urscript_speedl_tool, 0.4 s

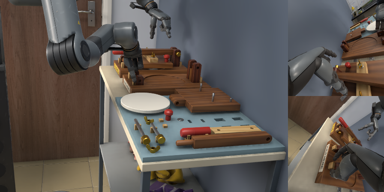R -15 379 1250, 25 97 2, 4 -3 100, 18, tips 16 23 123, 26 70 125, 6 44 73, -13 41 65. L 98 268 1584, 15 98 -14, -72 21 66, 71, tips 17 13 122, 29 -106 124, 6 -44 75, -13 -40 67. Base. Camera 1246, 2 34 94, 100 -6 0

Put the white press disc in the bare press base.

speedl(in_tool([-0.008, 0.000, -0.031, 0.00, 0.00, 0.00]), a=5) # right
rq_move(208) # right
set_thumb([0.000, 0.000, 0.000]) # right
set_index([0.000, 0.000, 0.000]) # right
set_middle([0.000, 0.000, 0.003]) # right
set_ring([0.000, -0.001, 0.004]) # right
speedl(in_tool([0.000, 0.000, 0.000, 0.00, 0.00, 0.00]), a=5) # left
rq_move(65) # left
set_thumb([0.000, 0.000, 0.000]) # left
set_index([0.000, 0.000, 0.000]) # left
set_middle([0.000, 0.000, 0.000]) # left
set_ring([0.000, 0.000, 0.000]) # left
set_base([0.000, 0.000, 0.000])
